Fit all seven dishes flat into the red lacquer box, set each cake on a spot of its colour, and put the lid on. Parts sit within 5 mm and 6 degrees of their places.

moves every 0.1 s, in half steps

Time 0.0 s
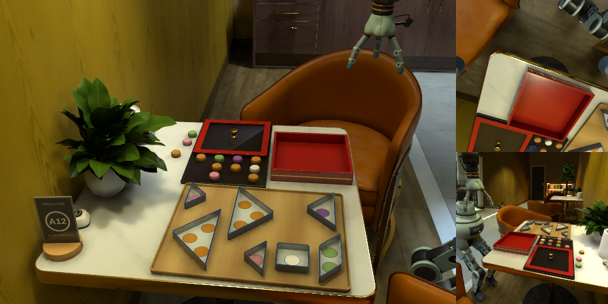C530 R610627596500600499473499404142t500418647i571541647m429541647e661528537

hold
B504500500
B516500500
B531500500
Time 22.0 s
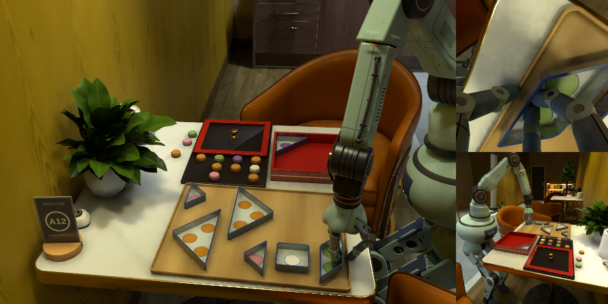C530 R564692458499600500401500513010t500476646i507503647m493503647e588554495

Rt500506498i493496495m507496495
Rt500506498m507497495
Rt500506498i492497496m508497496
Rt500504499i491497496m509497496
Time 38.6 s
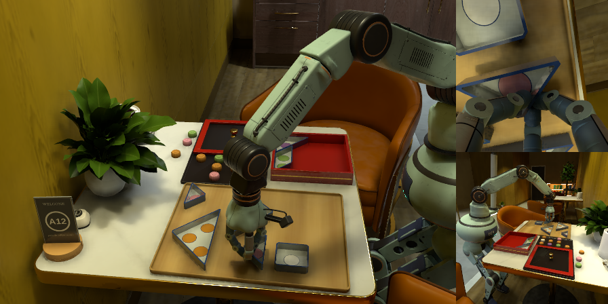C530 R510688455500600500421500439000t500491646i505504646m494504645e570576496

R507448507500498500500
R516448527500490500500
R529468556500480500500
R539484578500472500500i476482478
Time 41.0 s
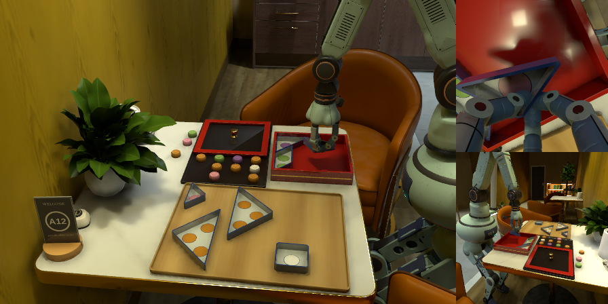C530 R568677559500600499536499407000t500491646i504504646m494504645e601536546

R547498590502468500500
R549498592502468498500
R547502591502468498500
R539506578502474498500
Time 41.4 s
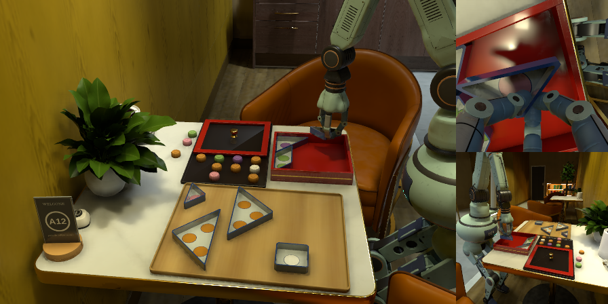C530 R578677578500600499557500418000t500491646i504504646m494504645e605535554

R526512551505482497500
R512514526505490497500
R502516511505496497500
R499512504
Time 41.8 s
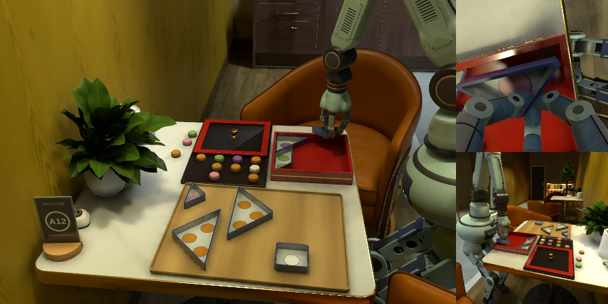C530 R580681584502600502562500422000t500491646i504504646m494504645e603537559

hold
hold
hold
hold
R500504500
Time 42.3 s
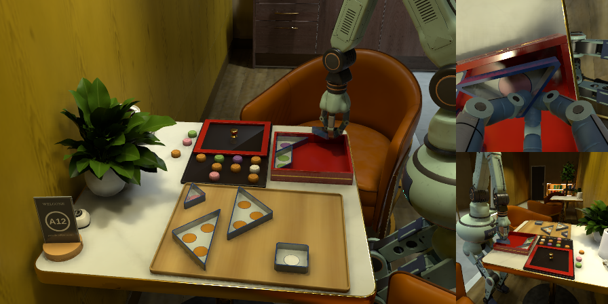C530 R580681584502600502562501422000t500491646i504504646m494504645e603538559

R502508500
R502510500
R500514502500498500500
R500518502
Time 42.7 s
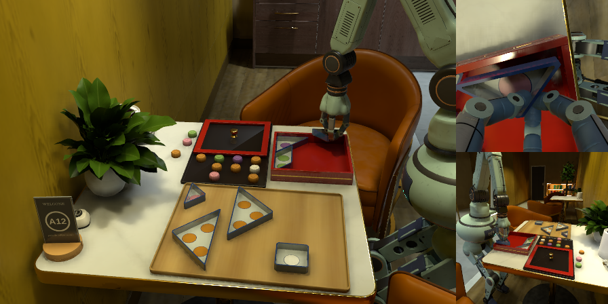C530 R581683584502600502563500422000t500491646i504504646m494504645e601539560

R502520502500498498500
R502520502
R502520502
R502518502502500498500
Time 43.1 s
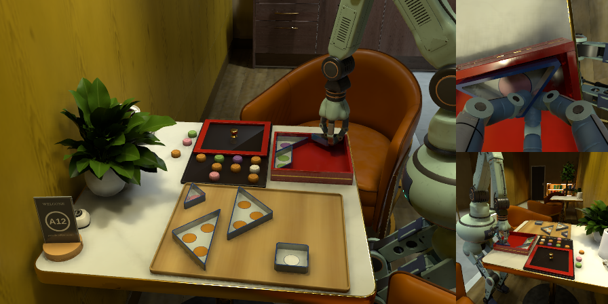C530 R581688585503600502564500423000t500491646i504504646m494504645e597542563

R502514502
R500510500502498498500
R500506500
R500504500
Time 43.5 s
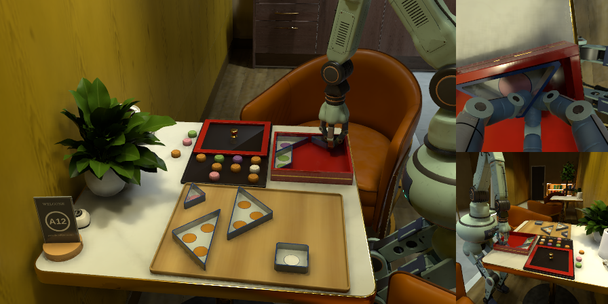C530 R581690585504600503564500423000t500491646i504504646m494504645e595544564

hold
hold
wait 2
R502502500
R502504500
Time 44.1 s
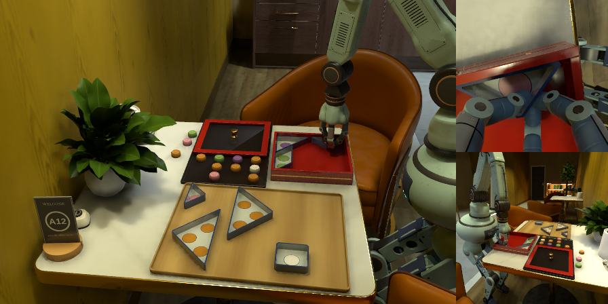C530 R581691585504600503564500423000t500491646i504504646m494504645e595545564

R502504500
R502504500
hold
hold
